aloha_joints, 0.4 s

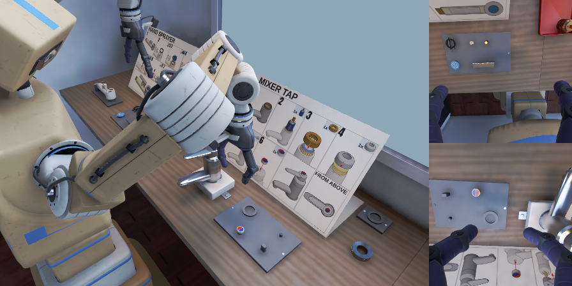R joints 155 38 -135 106 -78 42 54, 364 -344 172, 0 1 -100, 0 100 1, 56, tips 0 -36 146, 0 36 146. L joints 155 1 -126 75 -84 66 -123, 382 147 271, 0 0 -100, 0 -100 0, 126, tips 0 75 146, 0 -74 147. Torso joints 380. Base. Camera -17 -727 677, 50 61 -62, 77 -64 0
[2.697, 0.012, -2.200, 1.310, -1.460, 1.156, -2.148, 1.00, 0.000, 0.075, 0.146, 0.000, -0.074, 0.147, 2.697, 0.668, -2.352, 1.855, -1.354, 0.734, 0.943, 0.44, 0.000, -0.036, 0.146, 0.000, 0.036, 0.146, 0.380, 0.000, 0.000, 0.000]

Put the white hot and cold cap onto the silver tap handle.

[2.696, 0.013, -2.200, 1.311, -1.460, 1.155, -2.148, 1.00, 0.000, 0.075, 0.146, 0.000, -0.074, 0.147, 2.733, 0.841, -2.461, 1.988, -1.345, 0.603, 0.898, 0.44, 0.000, -0.036, 0.146, 0.000, 0.037, 0.146, 0.380, 0.000, 0.000, 0.000]
